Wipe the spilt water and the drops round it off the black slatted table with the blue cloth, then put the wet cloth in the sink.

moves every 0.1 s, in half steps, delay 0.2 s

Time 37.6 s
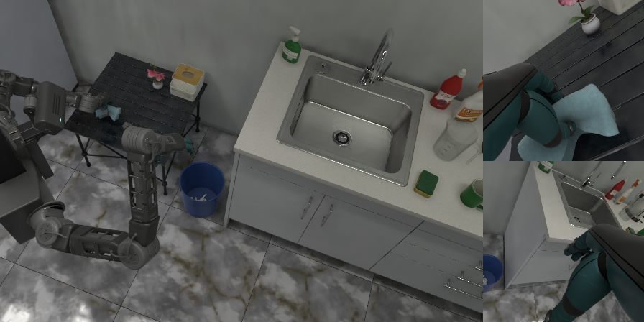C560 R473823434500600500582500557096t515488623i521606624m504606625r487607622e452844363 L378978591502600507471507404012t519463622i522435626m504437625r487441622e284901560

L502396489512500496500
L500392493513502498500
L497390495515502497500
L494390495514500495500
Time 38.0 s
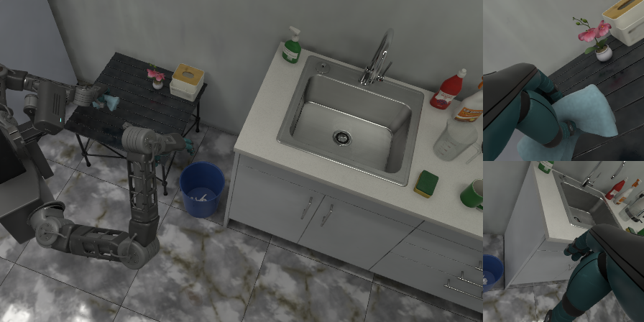C560 R473823434500600500582500557096t515488623i521606624m504606625r487607622e452844363 L378956590505599516472516406012t519463622i522435626m504437625r487441622e280892561

L494392492512500496500
L496396491513500498500
L497404492512500496500
L499422496510500497500
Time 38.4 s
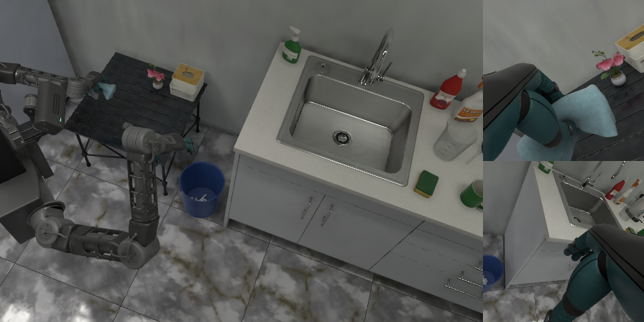C560 R473823434500600500582500557096t515488623i521606624m504606625r487607622e452844363 L377932589508596525472526408012t519462622i522435626m504437625r487441622e275884561

L500444497507500500500
L502470499504500499500
hold
hold
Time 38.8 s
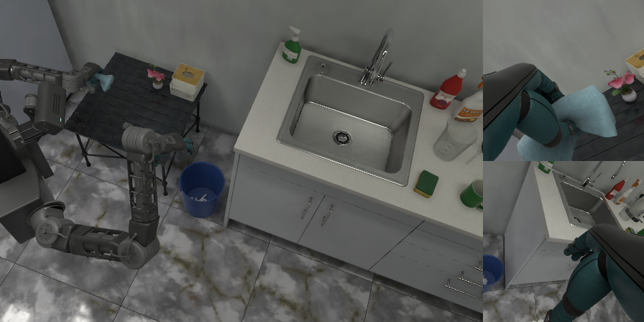C560 R473823434500600500582500557096t515488623i521606624m504606625r487607622e452844363 L377917588509595531472533410012t519462622i522435626m504436625r487441622e274880560

hold
hold
hold
hold
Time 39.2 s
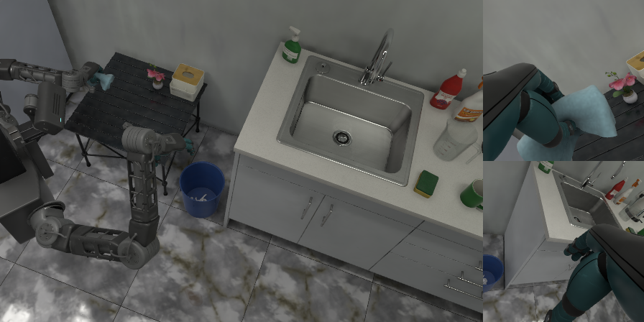C560 R473823434500600500582500557096t515488623i521606624m504606625r487607622e452844363 L377916588509594532472533410012t519462622i522435626m504436625r487441622e274880560

hold
hold
hold
hold
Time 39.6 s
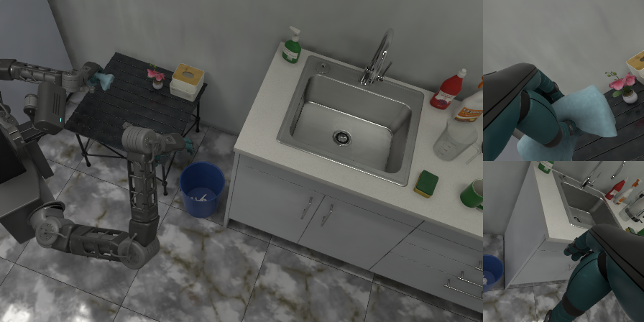C560 R473823434500600500582500557096t515488623i521606624m504606625r487607622e452844363 L377917588509594532472533410012t519462622i522435626m504436625r487441622e274880560

R500498500 L500498500
R500492500e500492500 L500492500e500486500
R500484500e499484498 L500482500e500478500
R500476500e500474497 L501474502e500472500
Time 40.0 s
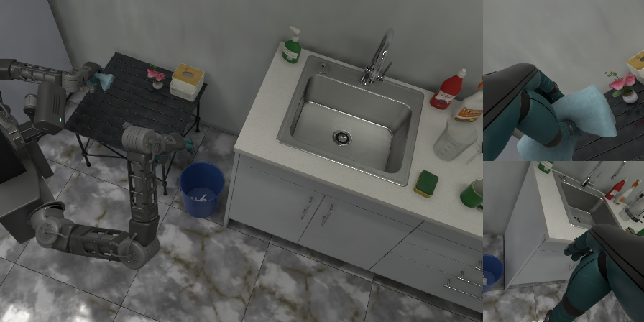C560 R473822434500600500582500557096t515488623i521606624m504606625r487607622e452844363 L377916588509594532472533410012t519462622i522435626m504436625r487441622e274880560

R500468500e502468499 L500470500e500466500
R500460500e500460500 L500460500e500458500
R500454500e500456503 L500452500e500458500
R500448500e499452506 L500446500e500458500
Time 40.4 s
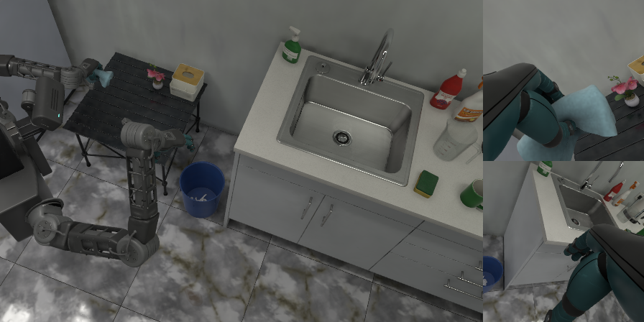C560 R473816434500600500582500557096t515488623i521606624m504606625r487607622e452838363 L377910588509594532472533410012t519462622i522435626m504436625r487441622e274874560

R500450500e499452506 L500450500e500458500
R500456500e500458503 L500456500e500458500
R500462500e500462500 L500464500e499460498
R500462500e500460500 L500462500e500462500
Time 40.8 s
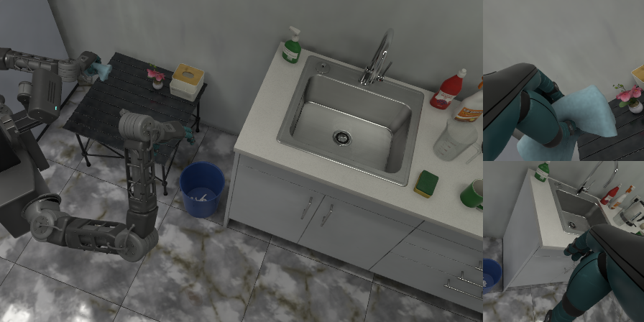C560 R473805434500600500582500557096t515488623i521606624m504606625r487607622e452829364 L377899588509594532472533410012t519462622i522435626m504436625r487441622e274864561

R501462502e500460500 L500462500e500462500
R501462502e502462499 L500462500e500460500
R500458500e500458500 L500456500e500458500
R500458500e500458500 L500456500e500458500
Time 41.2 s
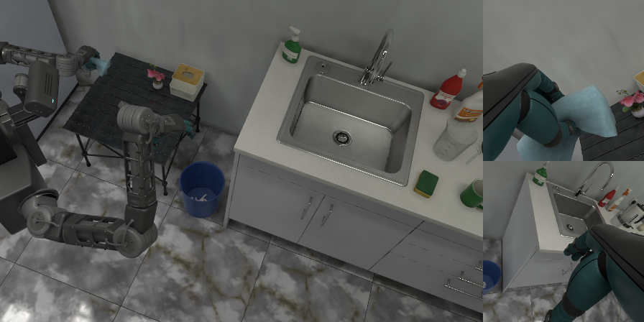C560 R473797434500600500582500557096t515488623i521606624m504606625r487607622e452820364 L377891588509594532472533410012t519462622i522435626m504436625r487441622e274856561

R500460500e500460500 L500458500e500458500
R500462500e500460497 L500462500e500460500
R500458500e499458498 L500458500e500458500
R500458500e500460500 L500460500e500460500
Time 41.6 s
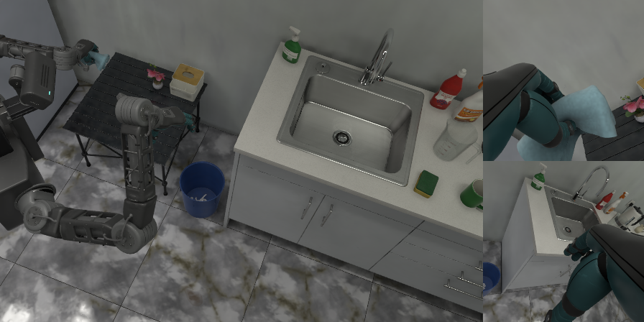C560 R473788434500600500582500557096t515488623i521606624m504606625r487607622e452811364 L377882588509594532472533410012t519462622i522435626m504436625r487441622e274847561

R500458500e501460502 L501458502e500460500
R500458500e500458500 L500458500e500458500
R500460500e499458498 L500458500e499458498
R500460500e500460500 L500460500e499460498
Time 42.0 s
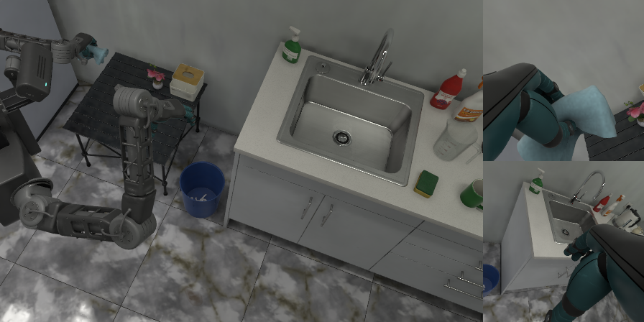C560 R473779434500600500582500557096t515488623i521606624m504606625r487607622e452802364 L377873588509594532472533410012t519462622i522435626m504436625r487441622e274838561

R500460500e500460500 L500460500e500458500
R500460500e500460500 L500460500e500460500
R500460500e500460500 L500458500e499460498
R500460500e500460500 L500460500e500460500
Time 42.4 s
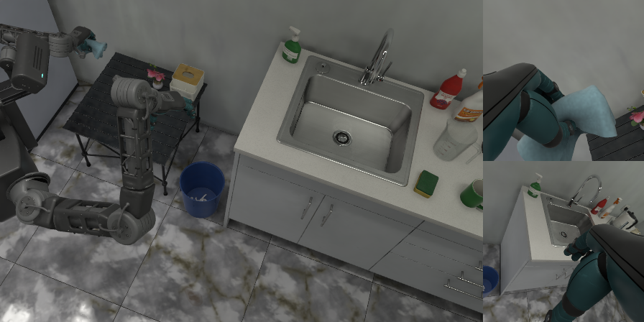C560 R473770434500600500582500557096t515488623i521606624m504606625r487607622e452793364 L377864588509594532472533410012t519462622i522435626m504436625r487441622e274829561

R500462500e500460500 L500462500e500460500
R500460500e500460500 L500462500e499460498
R500460500e500460500 L500460500e499460498
R500464500e500462497 L500462500e500460500
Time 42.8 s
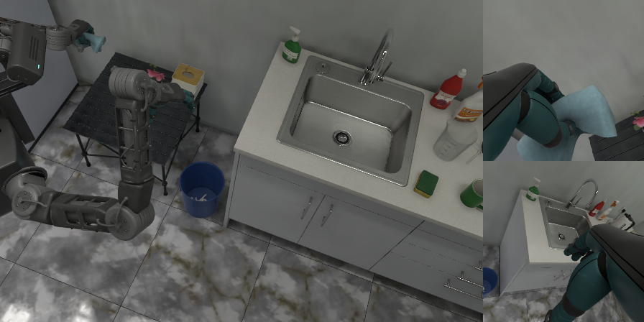C560 R473762434500600500582500557096t515488623i521606624m504606625r487607622e452784364 L377856588509594532472533410012t519462622i522435626m504436625r487441622e274820561

R500474500e501468492 L500472500e500462500
R500482500e501478494 L500482500e500474500
R500490500e499490498 L500490500e500488500
hold
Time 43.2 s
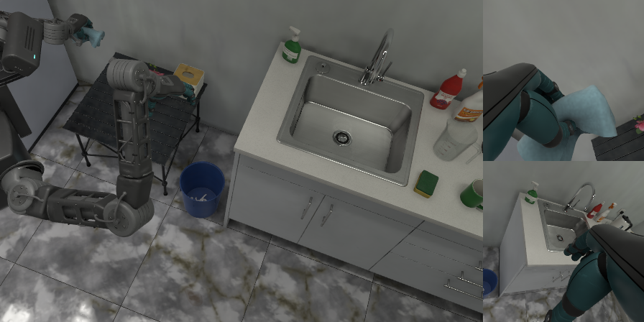C560 R473755434500600500582500557096t515488623i521606624m504606625r487607622e452776363 L377848588509594532472533410012t519462622i522435626m504436625r487441622e274812560

hold
hold
hold
hold
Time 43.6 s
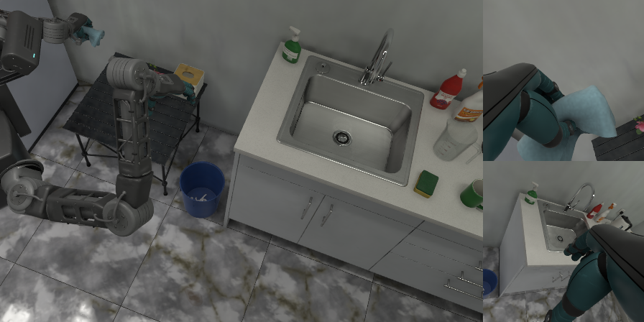C560 R473754434500600500582500557096t515488623i521606624m504606625r487607622e452775363 L377848588509594532472533410012t519462622i522435626m504436625r487441622e274810561

hold
B501498499
B504494497
B508489494
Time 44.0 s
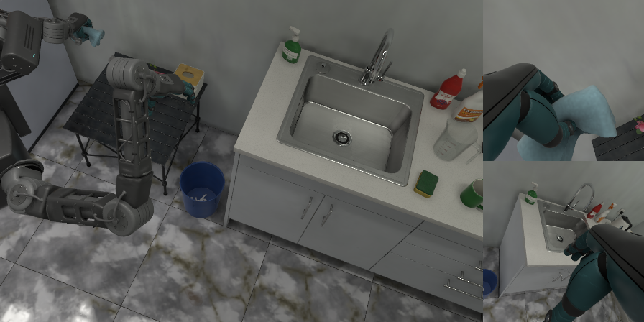C560 R473754434500600500582500557096t515488623i521606624m504606625r487607622e452775363 L377848588509594532472533410012t519462622i522435626m504436625r487441622e274810561

B511483491
B515478487
B520473484
B524469481
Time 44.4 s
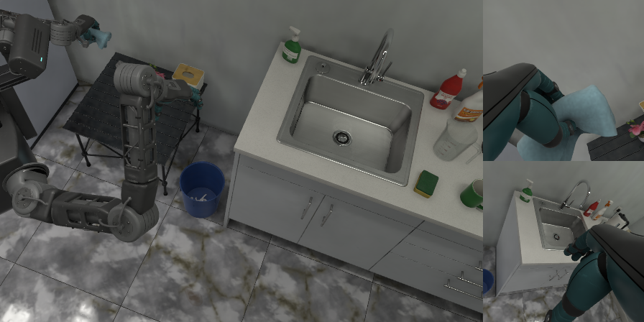C560 R479754429500600500583500555096t515488623i521606624m504606625r487607622e456775359 L386848584510594531470533410012t519462622i522435626m504436625r487441622e281810559

B527464479
B530460477
B535458474
B539455472
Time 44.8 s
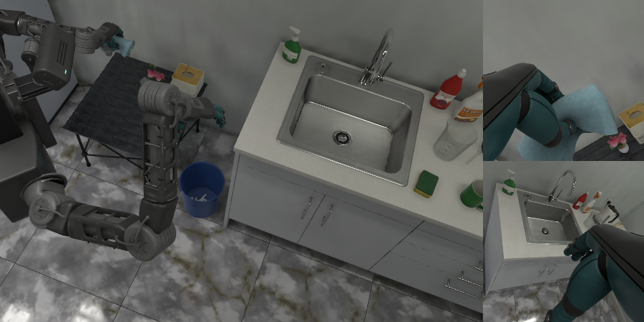C560 R495754415500600500587500550096t515488623i521606624m504606625r487607622e467775347 L412848575512594531465533412012t520462622i522435626m504437625r487441622e304810557

B541452471
B545451469
B548450468
B550450467
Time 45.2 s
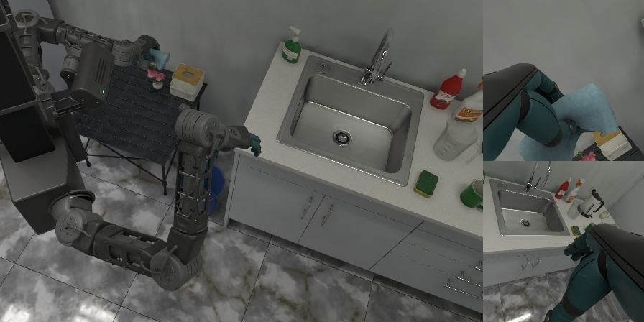C560 R519754394500600500590500543096t515488623i521606624m504606625r487607622e484775329 L450848561514594530458533416011t520462622i522435626m504437625r487441622e339810552

B553451467
B554451466
B555452466
B556455467
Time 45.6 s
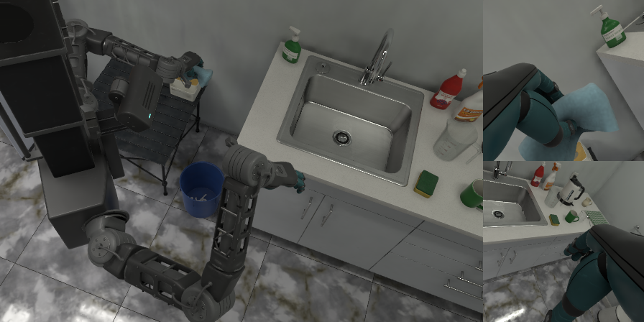C560 R546754370500600500594500533096t515488623i521606624m504606625r487607622e504775309 L493848543517594528450533420011t521462622i522435626m504437625r487441622e381810545

B556457468
B555460469
Lm500510496 B553463470
B551466471
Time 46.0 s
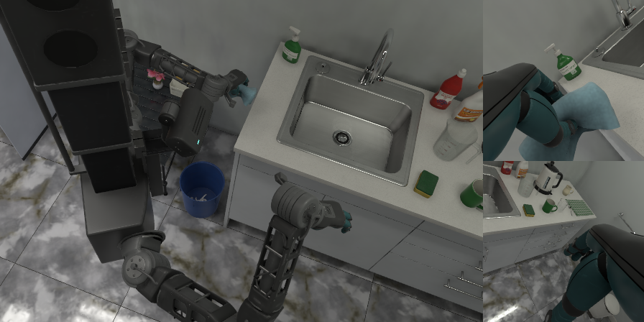C560 R571754346500600500597500524096t515488623i521606624m504606625r487607622e523775289 L536848524520594527442533426011t521462622i522435626m504437625r487441622e425810536

B548470473
Lt498474488i498521492 B545473476
Lm501510496 B541477478
B536480480
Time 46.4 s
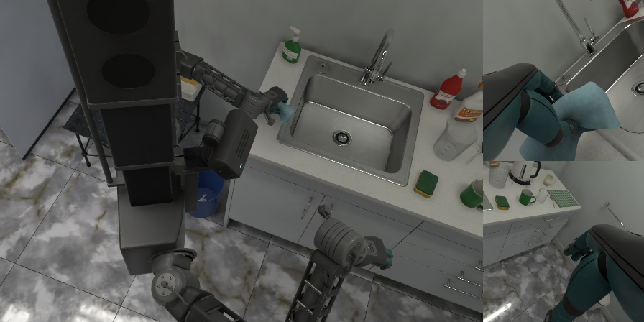C560 R591754326500600500599500515096t515488623i521606624m504606625r487607622e539775272 L572848506522594525436533431011t521462622i522435626m504438625r487441622e463810527

Li500522492r500501499 B531483483
B527487486
B521490489
B514493492
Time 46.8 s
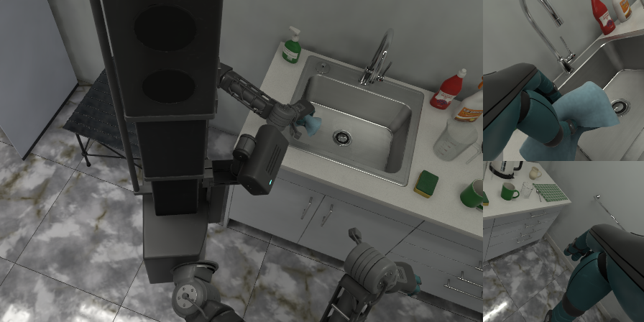C560 R604754313500600500600500510096t515488623i521606624m504606625r487607622e550775261 L594848493523594523432533435011t521462622i520435626m504438625r487442622e489810520

B508496496
hold
hold
hold
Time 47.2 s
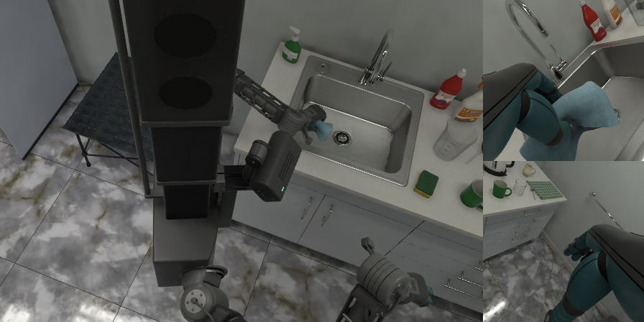C560 R608754308500600500600500508096t515488623i521606624m504606625r487607622e554775257 L602848489524594523431533436011t522462622i521435626m504438625r487442622e500810517

hold
hold
hold
L515502511497500502500
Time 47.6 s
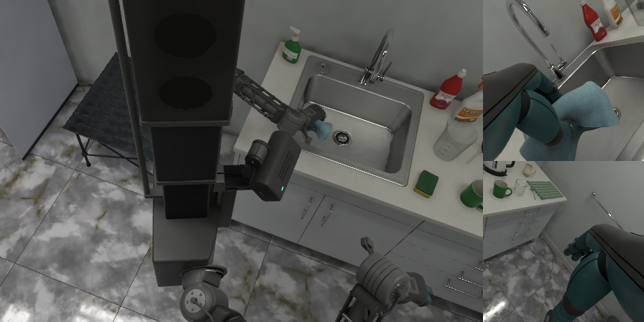C560 R608754309500600500600500508096t515488623i521606624m504606625r487607622e554775257 L602848489524594523431533436011t522462622i521435626m504438625r487442622e499810517

L532506524495500506500
L550512543490500510500
L562520556486500515500r501501500
L570532563484502516500
